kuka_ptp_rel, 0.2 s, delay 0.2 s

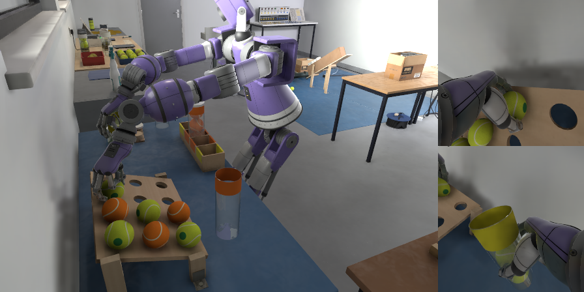R joints 103 4 -80 63 53 -63 56, 642 102 188, -2 16 -99, 99 16 0, 67, tips 15 6 124, 23 88 125, 7 88 126, -10 43 56. L joints 114 36 -111 40 75 -53 57, 699 429 162, 0 0 -100, -75 -66 0, 62, tips 15 -7 125, 23 -85 125, 6 -85 126, -10 -40 66. Torso joints 454. Base. Camera 699 1194 668, -35 -81 -46, -92 39 0

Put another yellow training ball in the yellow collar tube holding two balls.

R: GRIP(52.3)
R: SET_thumb({thumb_x 0.0, thumb_y -1.0, thumb_z 0.5})
R: SET_index({index_x 0.5, index_y 0.9, index_z -0.1})
L: PTP_REL {A1 0.43, A2 0.19, A3 0.10, A4 0.33, A5 -0.05, A6 -0.41, A7 -0.09}
L: GRIP(42.1)
L: SET_thumb({thumb_x 0.7, thumb_y -17.1, thumb_z -4.9})
L: SET_index({index_x -0.5, index_y 9.9, index_z -1.4})
L: SET_middle({middle_x 0.0, middle_y 9.5, middle_z -1.7})
L: SET_ring({ring_x 0.0, ring_y 0.0, ring_z -1.0})
